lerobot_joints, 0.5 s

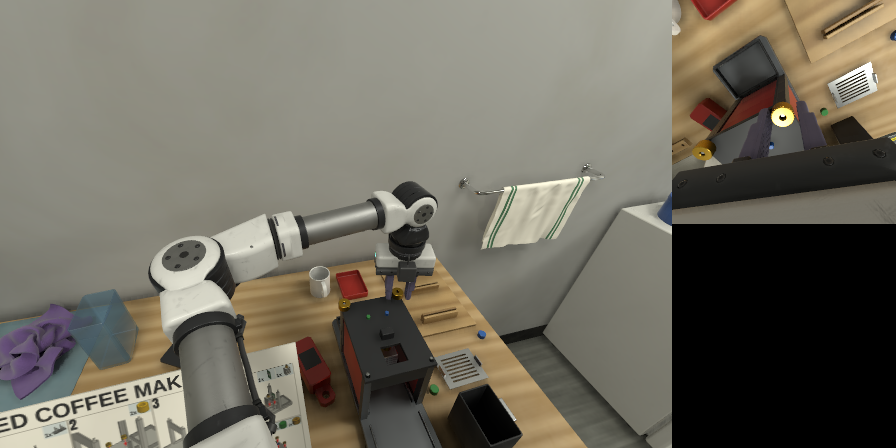R joints -21 96 86 104 83 93 111, 662 -256 188, 0 0 -100, -26 -97 0, 31. Torso joints 670. Base. Camera 256 -21 679, 80 -19 -57, -23 -97 0
{"j1.pos": -21.3, "j2.pos": 95.8, "j3.pos": 85.6, "j4.pos": 104.3, "j5.pos": 83.2, "j6.pos": 92.6, "j7.pos": 111.4, "grip.pos": 28, "t1.pos": 669.8, "forward.pos": 0.0, "left.pos": 0.0, "turn_left.pos": 0.0}

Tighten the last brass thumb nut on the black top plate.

{"j1.pos": -21.4, "j2.pos": 99.2, "j3.pos": 88.1, "j4.pos": 104.2, "j5.pos": 80.8, "j6.pos": 89.5, "j7.pos": 45.9, "grip.pos": 28, "t1.pos": 669.7, "forward.pos": 0.0, "left.pos": 0.0, "turn_left.pos": 0.0}
